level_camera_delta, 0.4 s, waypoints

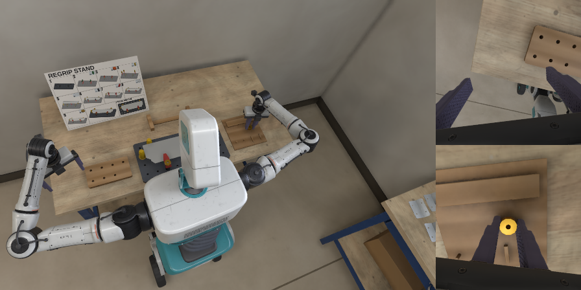R 378 1314 863, 0 100 0, 99 0 13, 27. L -444 1159 446, 0 100 1, 71 0 70, 128. Base. Camera 1328, 13 87 48, 99 -15 0

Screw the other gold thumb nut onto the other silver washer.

R498424496500499500494 L500500500 B500500500
